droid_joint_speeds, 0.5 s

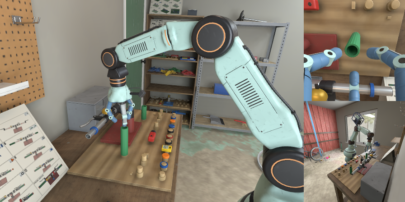R joints 18 25 78 -3 72 -79, 497 -186 1069, -8 -8 -99, 47 88 -11, 46, tips 0 -31 146, 27 16 147, -27 15 146. Torso joints 267. Base. Camera 251 492 1410, 18 -93 -34, -98 -20 5

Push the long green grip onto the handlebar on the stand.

[0.11, -0.08, 0.15, 0.17, -0.17, -0.15, 0.67, 0.000, 0.000, 0.000, 0.000, 0.000, 0.000, 0.000, 0.000, 0.000, 0.000, 0.000, 0.000, 0.000]
